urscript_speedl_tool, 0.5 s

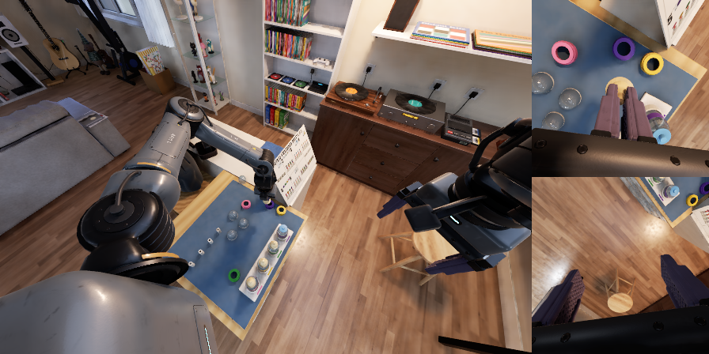R 253 314 97, 0 100 0, -42 0 91, 94. L 4 763 429, 5 99 17, 97 -1 -24, 10. Base. Camera 1738, 0 81 58, 100 0 0

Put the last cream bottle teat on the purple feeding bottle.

speedl(in_tool([0.000, 0.000, 0.000, 0.00, 0.00, 0.00]), a=5) # right
rq_move(0) # right
speedl(in_tool([-0.146, 0.156, 0.004, 0.00, 0.00, 0.00]), a=5) # left
rq_move(239) # left
set_base([0.000, 0.000, 0.000])
